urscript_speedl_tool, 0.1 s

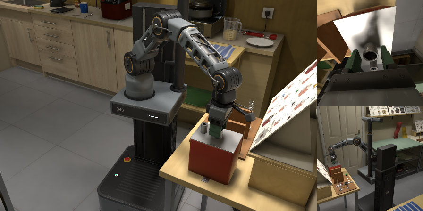R 213 562 793, -2 100 1, -50 0 -87, 52. Base. Camera 748, 1 51 86, 100 -1 0

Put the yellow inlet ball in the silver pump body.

speedl(in_tool([-0.007, -0.065, -0.099, 0.03, -0.07, 0.31]), a=5)
rq_move(182)
set_base([0.000, 0.000, 0.00])
